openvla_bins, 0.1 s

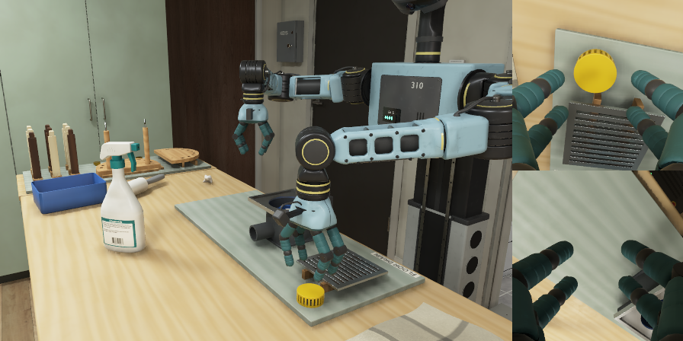R -7 -63 1234, 0 97 24, 97 6 -24, 39, tips 18 -28 131, 19 28 131, -19 28 131, -19 -27 131. L 101 173 779, 0 96 27, -65 -20 74, 55, tips 19 36 131, 19 -35 131, -19 -35 131, -19 35 131. Base. Camera 458, 0 -97 -26

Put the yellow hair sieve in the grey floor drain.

128 128 128 128 128 128 89 128 128 128 128 128 128 128 128 128 128 128 128 128 128 128 128 128 128 125 128 128 128 128 128 128 128 128 128 128 128 128 128 128 128
